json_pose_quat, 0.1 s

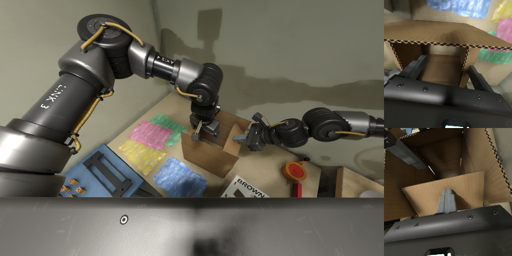R 405 -197 276, 31 60 -74, 89 -46 0, 0. L 429 -54 288, 11 -7 -99, 60 80 1, 101. Base. Head 0 56. Camera 121 2 784, 56 0 -83, 0 -100 0
{"right": {"position": [0.405, -0.197, 0.276], "rotation": [0.188, -0.796, -0.485, -0.308], "gripper": 0.000}, "left": {"position": [0.429, -0.054, 0.288], "rotation": [0.065, 0.318, 0.946, -0.016], "gripper": 0.101}, "base": [0.000, 0.000, 0.000], "head": [0.001, 0.977]}

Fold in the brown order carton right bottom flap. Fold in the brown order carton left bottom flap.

{"right": {"position": [0.408, -0.192, 0.251], "rotation": [0.188, -0.797, -0.486, -0.306]}, "left": {"position": [0.420, -0.071, 0.271], "rotation": [0.063, 0.320, 0.945, -0.020], "gripper": 0.100}, "base": [0.000, 0.000, -0.001], "head": [0.004, 0.978]}
